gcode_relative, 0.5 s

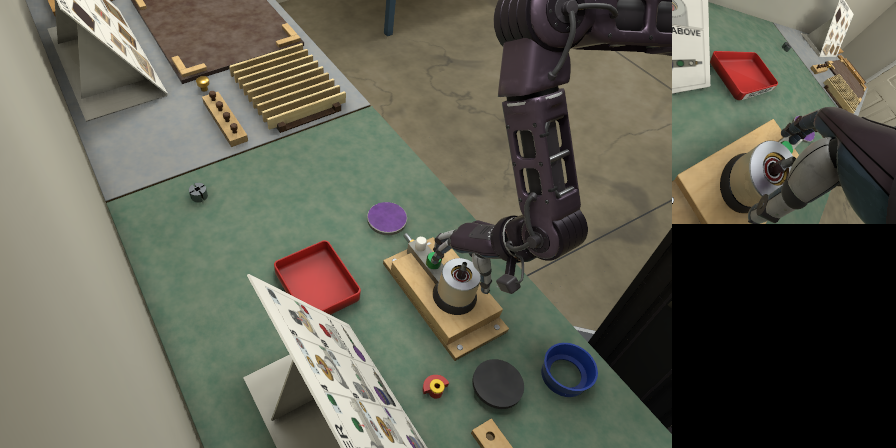R 448 -191 112, 0 0 -100, 31 -95 0, 77, tips 13 -6 104, 20 84 105, 6 84 106, -8 34 55, -18 32 50. Base. Camera 873 152 861, -31 -54 -78, -87 50 0

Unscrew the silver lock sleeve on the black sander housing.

G91 G1 X-0.1 Y0.7 Z-8.5 A0.0 B0.0 C0.0 S70.8
M100 (thumb) -0.1 4.4 0.0
M100 (index) 0.1 -4.7 0.0
M100 (middle) 0.0 -3.7 0.0
